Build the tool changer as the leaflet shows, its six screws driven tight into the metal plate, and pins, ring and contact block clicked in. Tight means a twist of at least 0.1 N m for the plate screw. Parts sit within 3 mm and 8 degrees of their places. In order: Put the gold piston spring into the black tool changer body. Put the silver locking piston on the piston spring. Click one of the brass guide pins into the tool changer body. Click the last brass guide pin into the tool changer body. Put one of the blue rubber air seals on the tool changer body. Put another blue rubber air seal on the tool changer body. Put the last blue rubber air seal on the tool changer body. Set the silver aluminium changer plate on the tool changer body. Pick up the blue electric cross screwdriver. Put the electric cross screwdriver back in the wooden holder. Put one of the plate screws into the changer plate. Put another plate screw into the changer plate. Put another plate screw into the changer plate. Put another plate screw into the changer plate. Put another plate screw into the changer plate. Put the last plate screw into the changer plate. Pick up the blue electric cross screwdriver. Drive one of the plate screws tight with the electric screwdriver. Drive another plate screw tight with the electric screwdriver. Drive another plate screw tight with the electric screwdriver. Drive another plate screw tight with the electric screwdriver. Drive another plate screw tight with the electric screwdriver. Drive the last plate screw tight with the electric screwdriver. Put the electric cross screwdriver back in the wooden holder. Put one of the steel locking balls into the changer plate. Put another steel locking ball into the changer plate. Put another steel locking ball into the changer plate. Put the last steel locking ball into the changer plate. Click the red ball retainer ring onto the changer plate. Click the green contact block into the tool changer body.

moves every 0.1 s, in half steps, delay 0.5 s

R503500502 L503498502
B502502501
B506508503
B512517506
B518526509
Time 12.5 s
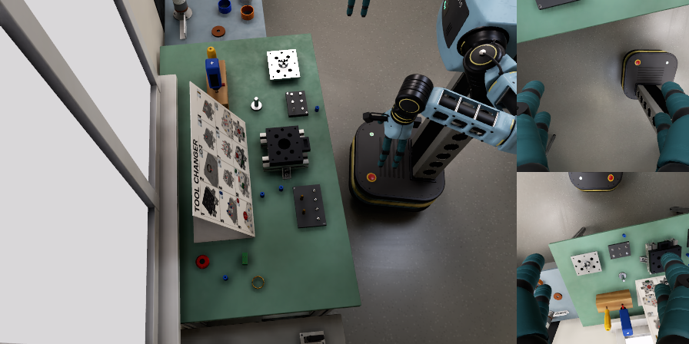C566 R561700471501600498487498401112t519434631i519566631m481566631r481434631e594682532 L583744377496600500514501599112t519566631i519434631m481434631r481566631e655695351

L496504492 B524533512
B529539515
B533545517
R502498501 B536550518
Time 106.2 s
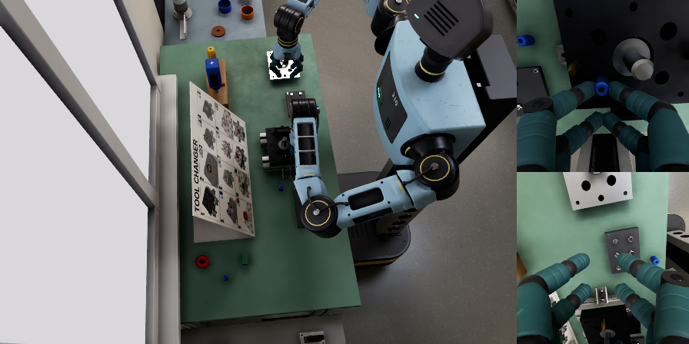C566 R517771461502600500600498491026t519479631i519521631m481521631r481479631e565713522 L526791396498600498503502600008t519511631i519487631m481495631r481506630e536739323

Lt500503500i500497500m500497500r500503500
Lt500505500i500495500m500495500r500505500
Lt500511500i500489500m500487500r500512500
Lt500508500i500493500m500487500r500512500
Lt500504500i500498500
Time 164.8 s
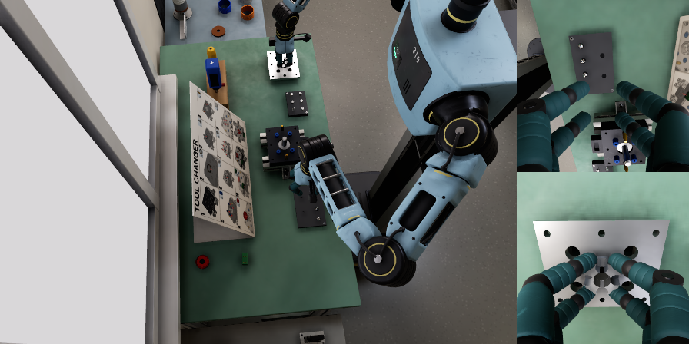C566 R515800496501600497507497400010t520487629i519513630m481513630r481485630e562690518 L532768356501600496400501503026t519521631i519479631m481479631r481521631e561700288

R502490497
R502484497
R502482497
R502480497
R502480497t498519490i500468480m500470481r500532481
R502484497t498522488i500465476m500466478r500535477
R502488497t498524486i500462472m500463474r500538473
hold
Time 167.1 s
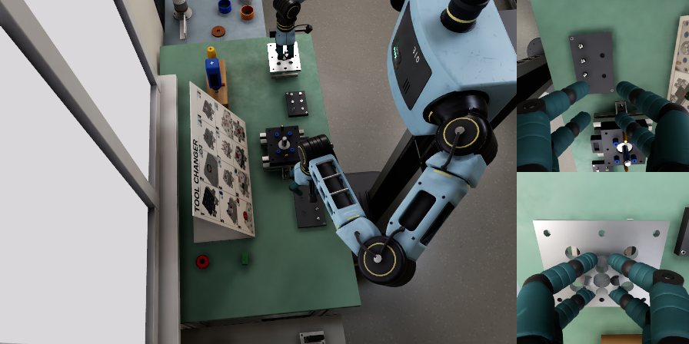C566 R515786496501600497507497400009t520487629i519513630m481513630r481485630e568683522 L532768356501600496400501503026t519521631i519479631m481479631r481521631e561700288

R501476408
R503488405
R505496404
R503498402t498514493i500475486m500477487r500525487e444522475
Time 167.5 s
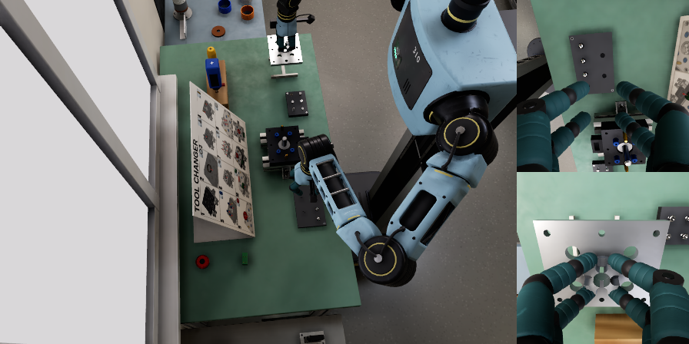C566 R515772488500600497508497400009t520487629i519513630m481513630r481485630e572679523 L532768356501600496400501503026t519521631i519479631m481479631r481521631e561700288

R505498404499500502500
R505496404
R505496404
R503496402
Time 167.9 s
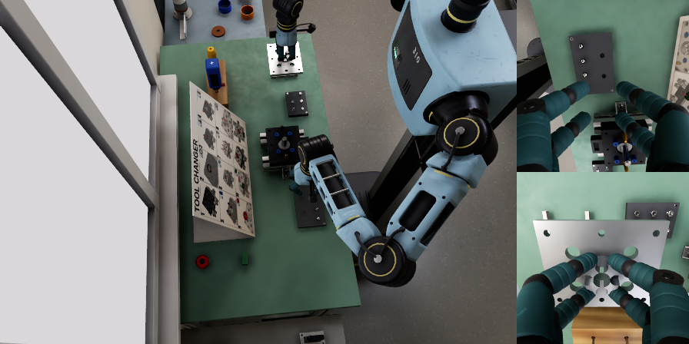C566 R515770474501600497508497400009t520487629i519513630m481513630r481485630e566682521 L532768356501600496400501503026t519521631i519479631m481479631r481521631e561700288

R502498404
R502498404497498500500e440528447
R501498406
R501496406
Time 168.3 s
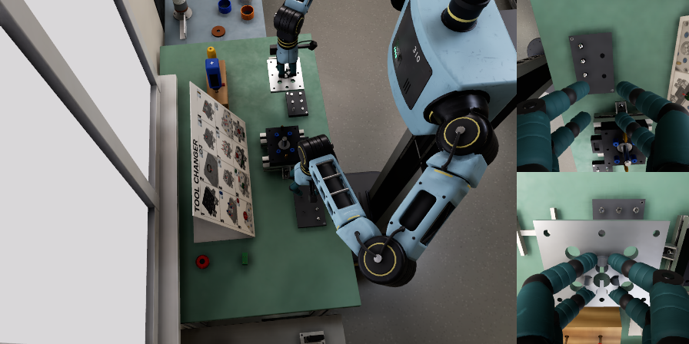C566 R515770457500600497508497400009t520487629i519513630m481513630r481485630e555687516 L532768356501600496400501503026t519521631i519479631m481479631r481521631e561700288

R499496407
R501496406
R502500407
R502502407
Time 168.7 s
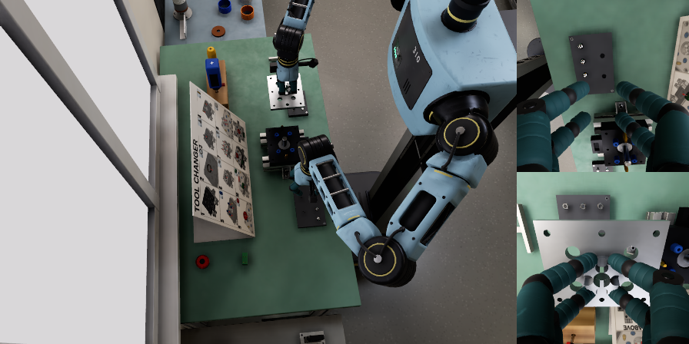C566 R515771440500600496509496400009t520487629i519513630m481513630r481485630e545692507 L532768355501600496400501503026t519521631i519479631m481479631r481521631e561700288

R504502411e462520424
R505502416
R504506431
R501512448
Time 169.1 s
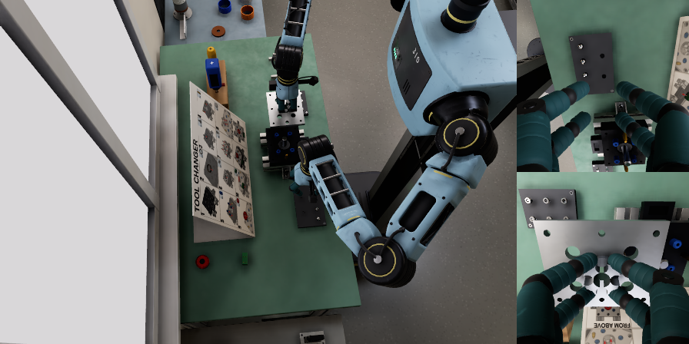C566 R514771424500600496509496400009t520487629i519513630m481513630r481485630e536697495 L532768355500600496400501503026t519521631i519479631m481479631r481521631e561700288

R501514468
R502512487
R504506498
hold
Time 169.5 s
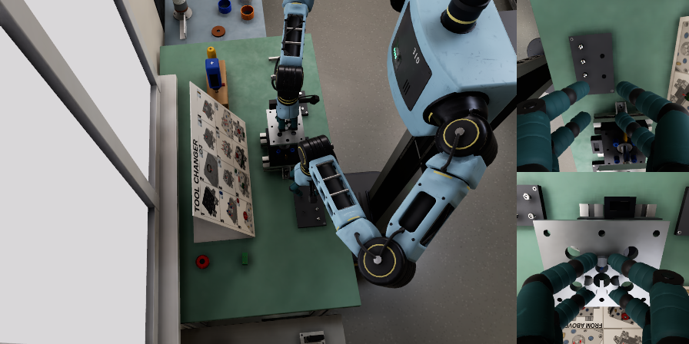C566 R514772409500600497509497400009t520488629i519513630m481513630r481485630e530701482 L532768355501600496400501503026t519521631i519479631m481479631r481521631e561700288

R502498501
hold
hold
hold
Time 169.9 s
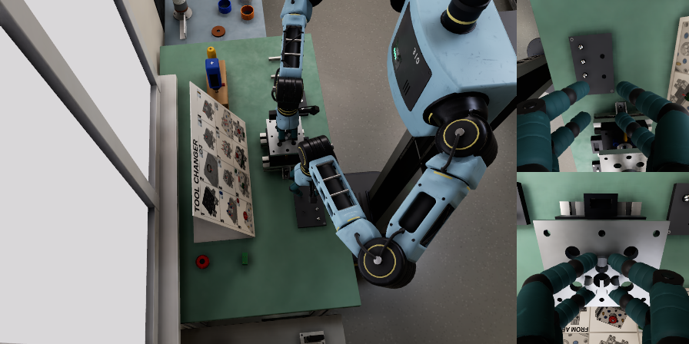C566 R514775405500600496509496400009t520488629i519513630m481513630r481485630e530703478 L532768355500600496400501503026t519521631i519479631m481479631r481521631e561700288

hold
R503498502
R502498504
hold
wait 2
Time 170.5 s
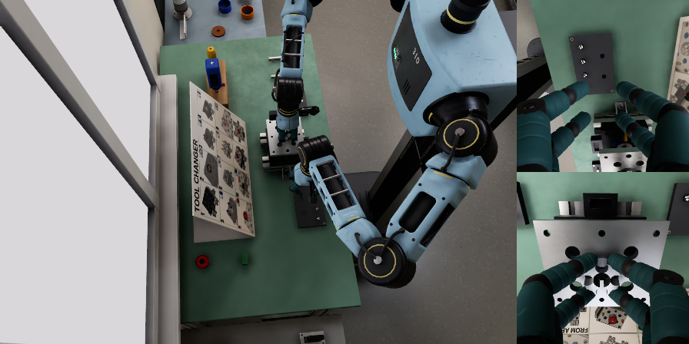C566 R514775405500600496509496400009t520488629i519513630m481513630r481485630e530703478 L532768355501600496400501503026t519521631i519479631m481479631r481521631e561700288

R502500501
R499502502502500501500
R499504502
R499504502
R502504501
hold
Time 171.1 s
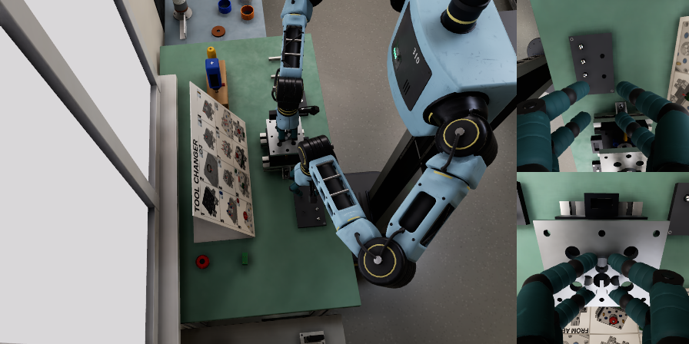C566 R514775405500600496509496400009t520488629i519513630m481513630r481485630e530703479 L532768355501600496400501503026t519521631i519479631m481479631r481521631e561700288

hold
hold
hold
R502498501
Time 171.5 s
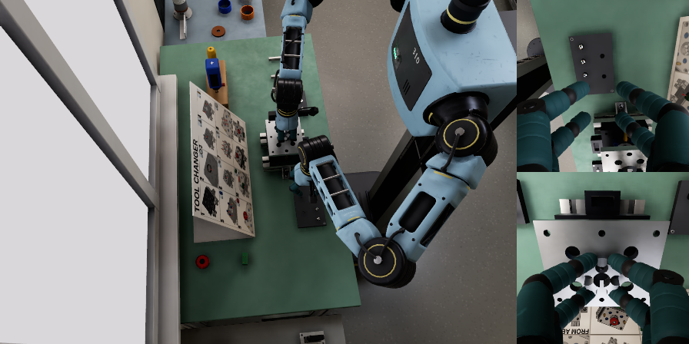C566 R514776405500600497509497400009t520488629i519513630m481513630r481485630e530703478 L532768355501600496400501503026t519521631i519479631m481479631r481521631e561700288

R503500500
R503502500
R503504500
R502506501
R502506501
R502506501
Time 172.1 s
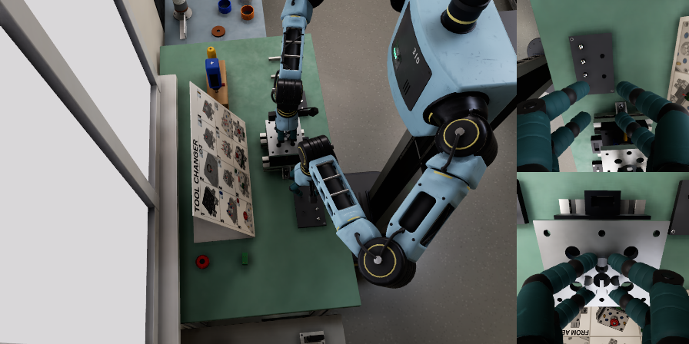C566 R514777405500600497509497400009t520488629i519513630m481513630r481485630e530704478 L532768355501600496400501503026t519521631i519479631m481479631r481521631e561700288

R504504501
R504504501
R503504502
R503506502
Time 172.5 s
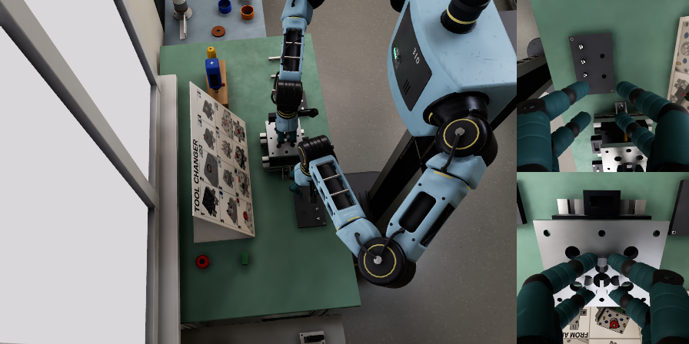C566 R514778405500600497509497400009t520488629i519513630m481513630r481485630e530704477 L532768355501600496400501503026t519521631i519479631m481479631r481521631e561700288

R502506501
R502504501
R503504500
R503504500
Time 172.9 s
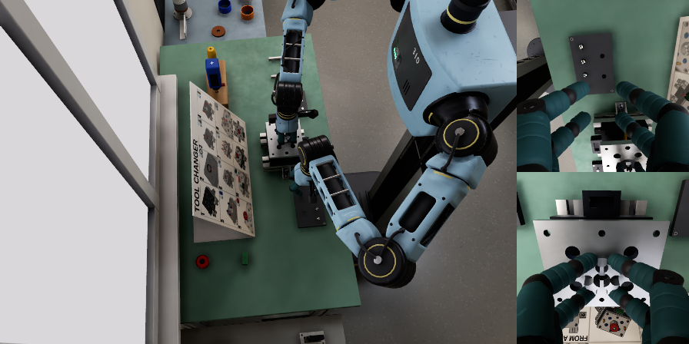C566 R514780405500600497509497400009t520488629i519513630m481513630r481485630e530705477 L532768355501600496400501503026t519521631i519479631m481479631r481521631e561700288

R503506500
R503506500
R503506500
R503506500
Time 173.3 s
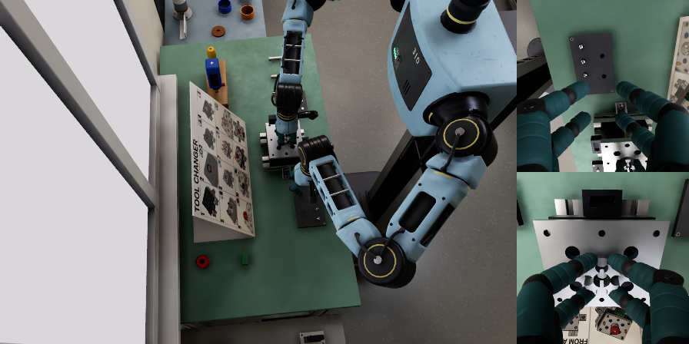C566 R514781405500600497509497400009t520488629i519513630m481513630r481485630e531705477 L532768355501600496400501503026t519521631i519479631m481479631r481521631e561700288

R501506498
R502504501
R502504501
R502504501
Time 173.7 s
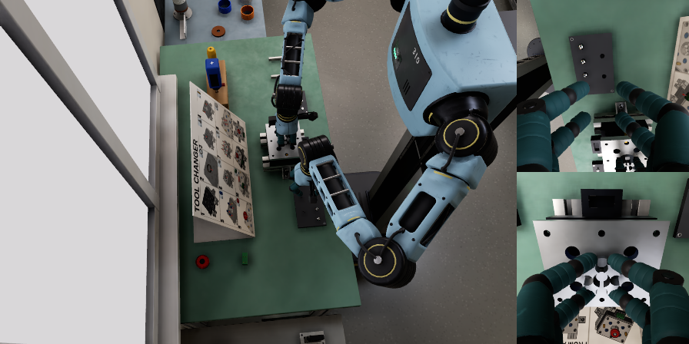C566 R514783405500600497509497400009t520487629i519513630m481512629r481485630e531706476 L532768355500600496400501503026t519521631i519479631m481479631r481521631e561700288

R502506501
R502506501
R502506501
R502506501
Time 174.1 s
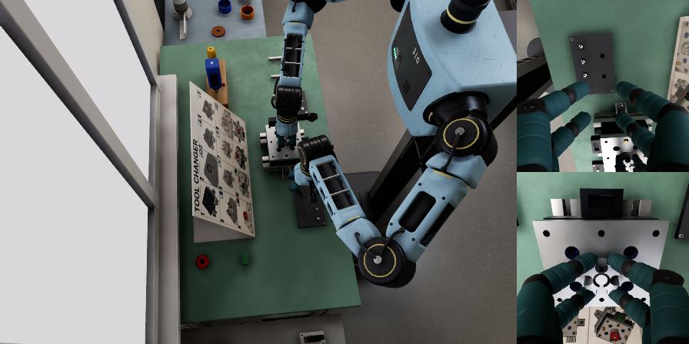C566 R514784405500600497509497400009t520487629i519513630m481513629r481485630e531707476 L532768355501600496400501503026t519521631i519479631m481479631r481521631e561700288

R500506500
R502506501
R502506501
R503506500
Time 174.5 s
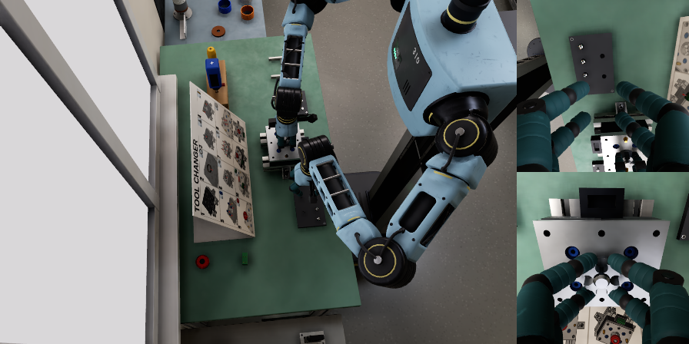C566 R514786405500600497509497400009t520487629i519513630m481513629r481485630e531707476 L532768355500600496400501503026t519521631i519479631m481479631r481521631e561700288

R503508500
hold
R502498501500500500500
Rt499512495m500482490r500521489
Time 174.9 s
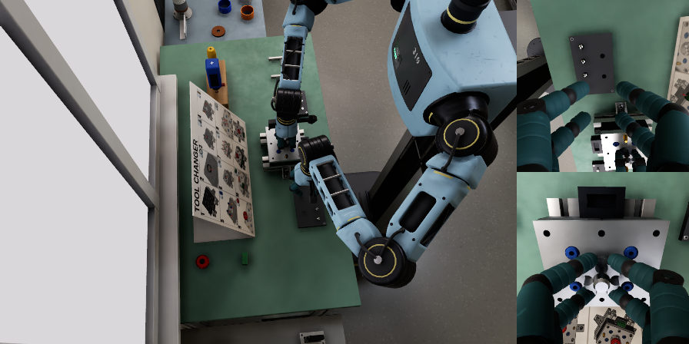C566 R514787405500600497509497400004t520489628i519510629m481509628r481488629e532708475 L532768355500600496400501503026t519521631i519479631m481479631r481521631e561700288

hold
Ri500479488
hold
R502500501i500479489
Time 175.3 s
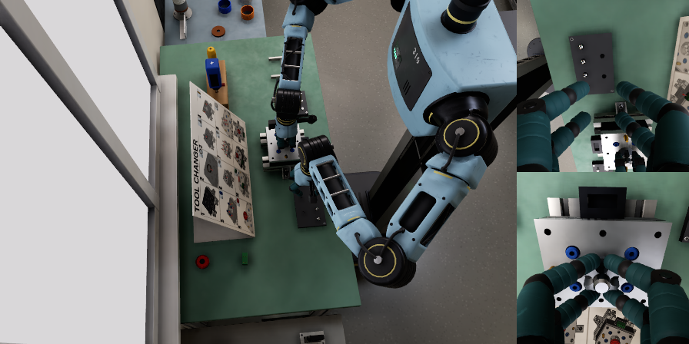C566 R514787405500600497510497401002t520490628i519509628m481508628r481490628e532708475 L532768355501600496400501503026t519521631i519479631m481479631r481521631e561700288

Rt499505498i500487494m500490495r500513494
Rt499495501i500502500m500504501r500498500
Rt499488503i500512502m500513503r500489502
Rt499487503i500514502m500516503r500487502
Rt499490503i500513502m500515503r500488503
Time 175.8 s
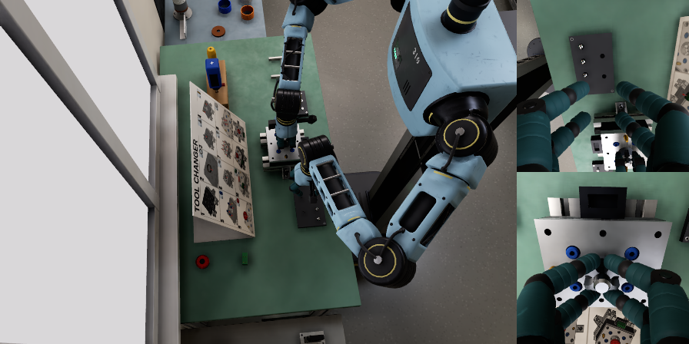C566 R514787405500600497510497401002t520490628i519509628m481508628r481490629e532708475 L532768355500600496400501503026t519521631i519479631m481479631r481521631e561700288

R503500500t499497501i500507501m500507501r500494501
Ri500502501m500501501r500499501
hold
Rr500501500
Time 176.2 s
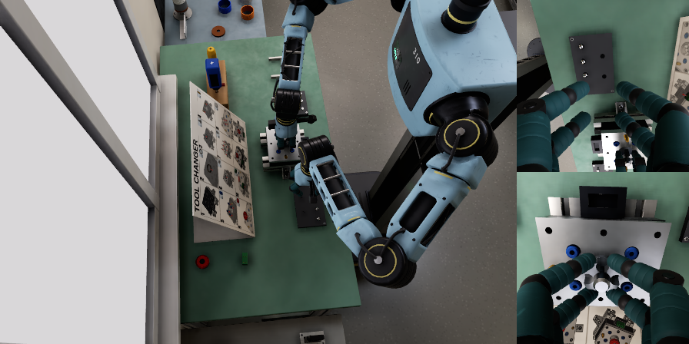C566 R514787405501600497511497401020t519481630i519517630m481516630r481483630e531708475 L532768355500600496400501503026t519521631i519479631m481479631r481521631e561700288

hold
Rm500501500
hold
hold
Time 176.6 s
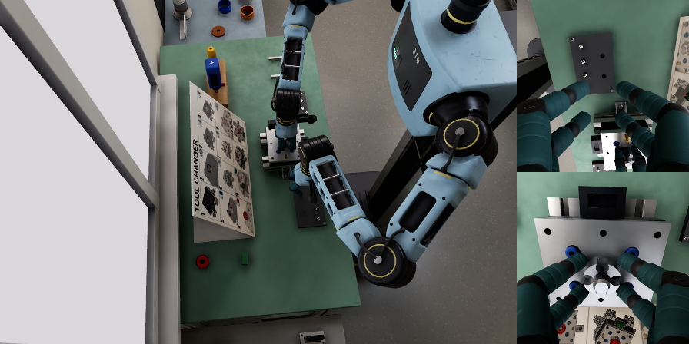C566 R514787405500600497510497401029t518477631i519522631m481522631r481478631e532708475 L532768355500600496400501503026t519521631i519479631m481479631r481521631e561700288

R503494502
R503488502
R502476501
R502466501
R500460503
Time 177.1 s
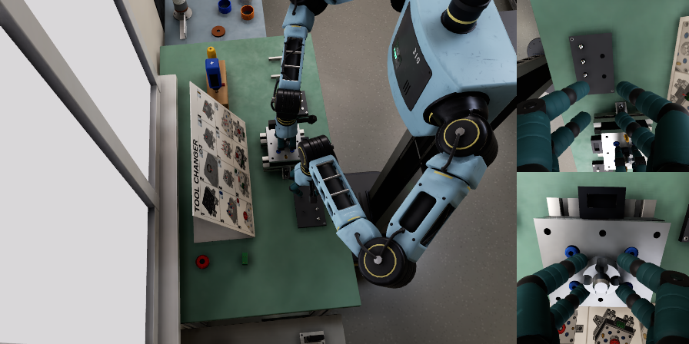C566 R514787405500600497510497401028t518478631i519522631m481522631r481478631e532708475 L532768355500600496400501503026t519521631i519479631m481479631r481521631e561700288

R499460504
R500464503
R500472503
R500480500
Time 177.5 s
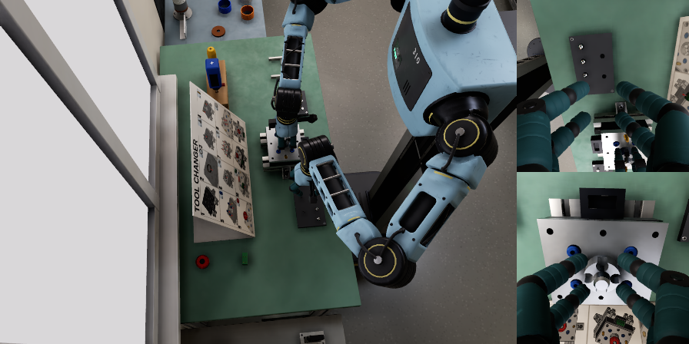C566 R514785405500600497510497401029t518478631i519522631m481522631r481478631e531707476 L532768355501600496400501503026t519521631i519479631m481479631r481521631e561700288

R501488498
R503492500
hold
hold
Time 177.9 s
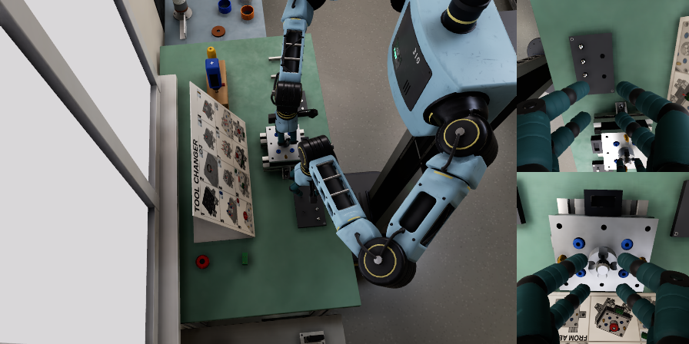C566 R514777406500600497510497401029t518478631i519522631m481522631r481478631e530704478 L532768355501600496400501503026t519521631i519479631m481479631r481521631e561700288

hold
R501496506500504500500t500495500i500505500m500505500r500494500
R496490512500510500500t500483500i500517500m500517500r500482500
R489480524500520500500t500483500i500517500m500517500
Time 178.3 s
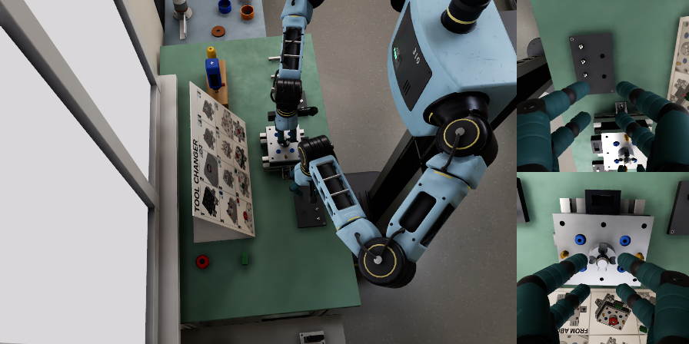C566 R513776405500600497510497401029t518478631i519522631m481522631r481478631e530704478 L532768355501600496400501503026t519521631i519479631m481479631r481521631e561700288

R482472534500530500500
R478464543500538500500
R476460549500542500500
R475458554500544500500
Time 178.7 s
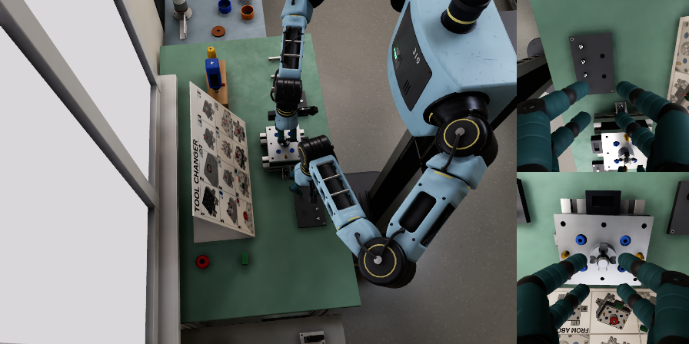C566 R513775406500600497508497400038t518472632i519527632m481527631r481473631e530703479 L532768355500600496400501503026t519521631i519479631m481479631r481521631e561700288

R475458554500544500500
R473458552500544500500
R473460550500544500500
R476460549500546500500e510474533
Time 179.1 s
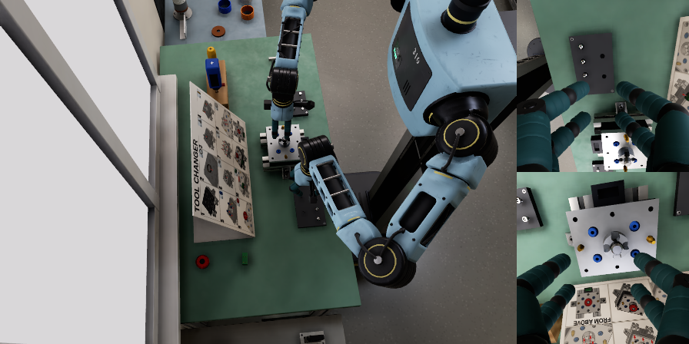C566 R510770413500600497487497401063t518460631i519539631m481539631r481461631e532701485 L532768355501600496400501503026t519521631i519479631m481479631r481521631e561700288

R477458550501546498500
R476456552501544498500
R473456552500544500500
R467460550500544500500
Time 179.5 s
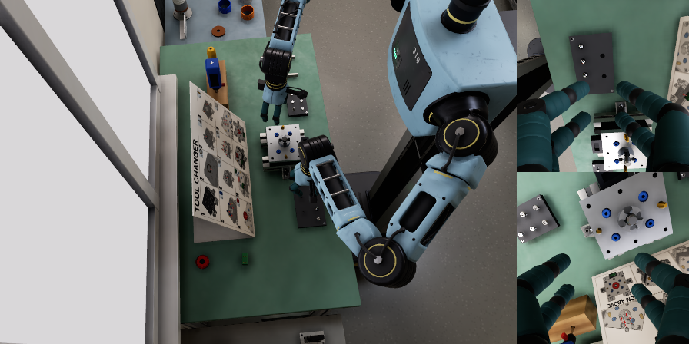C566 R505762423499600497461496408063t518460631i519539631m481540631r481460631e534698492 L532768355501600496400501503026t519521631i519479631m481479631r481521631e561700288

R461464548500546500500
R456466545500544500500
R454468541500544500500
R454472538501544498500
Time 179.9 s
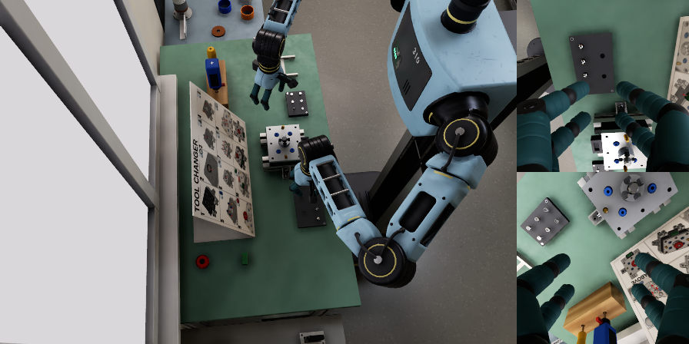C566 R501755432498600497438497422063t518460631i519539631m481540631r481460631e537693498 L532768355501600496400501503026t519521631i519479631m481479631r481521631e561700288

R452476537501546498500
R448480539500544500500
R446480539502544501500
R444482538502544501500
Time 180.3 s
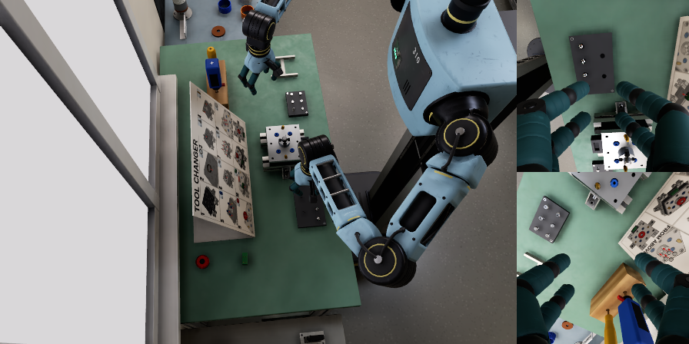C566 R494749440498600497419497441063t518460631i519539631m481540631r481460631e539690501 L532768355500600496400501503026t519521631i519479631m481479631r481521631e561700288

R441484536502544501500
R435486536500538503500
R428488539500532503500
R424492538e472490467
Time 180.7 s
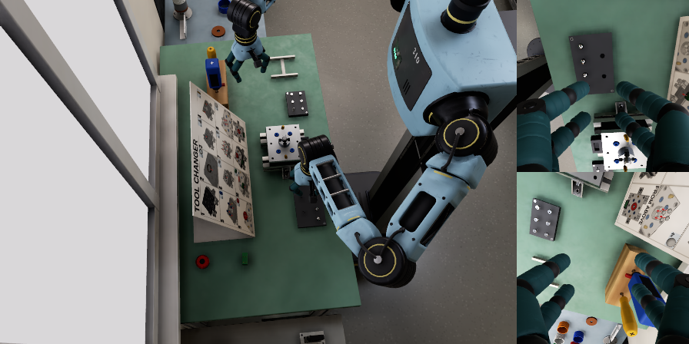C566 R485745447498600498406498465063t518460631i519539631m481540631r481460631e538689501 L532768355500600496400501503026t519521631i519479631m481479631r481521631e561700288

R425502534
R435514524502502501500
R450524513
R469524504
